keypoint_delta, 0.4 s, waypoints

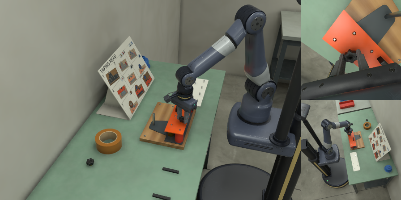R 138 890 1103, -1 100 0, -67 0 74, 30. Base. Camera 997, -1 58 81, 100 1 0

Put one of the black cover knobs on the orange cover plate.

R500502501501499480500499516 B500500500
